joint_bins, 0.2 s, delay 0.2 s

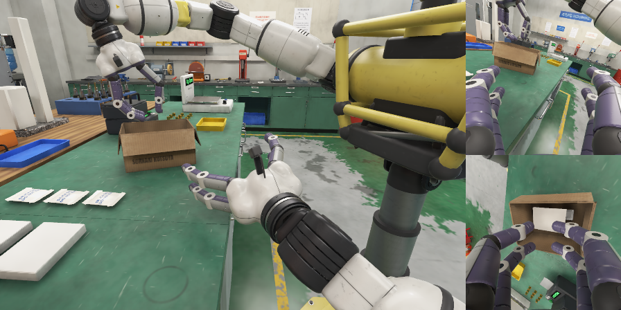R joints -61 146 57 66 -53 107 -157, 729 -462 202, -38 -1 -93, 93 3 -38, 41, tips 30 -34 235, 29 33 234, -29 33 235, -29 -33 235. L joints 31 35 -47 123 -80 32 -121, 521 -93 120, 7 -100 0, -97 -7 24, 202, tips 29 117 235, 29 -117 235, -29 -117 235, -29 116 234. Torso joints 560. Camera 697 477 376, -27 -89 -36, -96 29 1

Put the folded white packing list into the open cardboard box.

129 128 128 129 127 127 129 55 128 128 128 128 128 128 128 128 128 128 128 128 128 128 128 128 128 128 128 255 128 128 128 128 128 128 128 128 128 128 128 128 128
